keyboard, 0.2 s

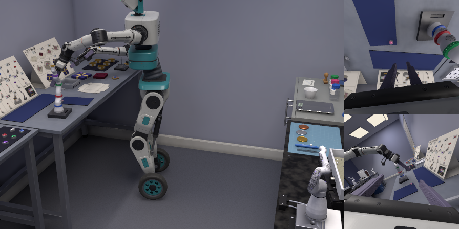R -637 842 2909, -20 7 -98, -80 56 21, 128. L -743 900 2612, -46 89 -2, -1 -3 -100, 35. Base. Camera 1041, 0 39 92, 100 0 0

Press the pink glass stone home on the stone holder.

L> d24 f32 w16 i1 q2 l2
